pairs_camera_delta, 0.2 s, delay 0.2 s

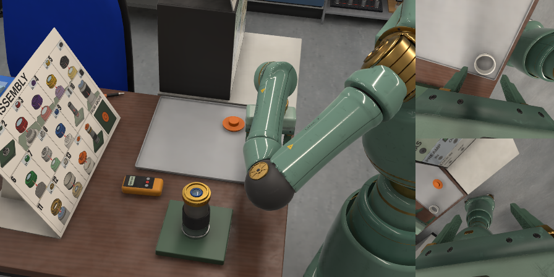R 312 -409 1480, -3 74 67, 54 -55 63, 110. L 140 28 1385, -2 74 67, 100 6 -3, 74. Base. Camera 1032, 3 -74 -67

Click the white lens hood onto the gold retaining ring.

R: position x=+0 y=+0 z=+0 | L: position x=+2 y=+10 z=+11 rotation rx=+0.2 ry=+0.0 rz=+0.1 | base forward=+0 left=+0 turn_left=+0.0
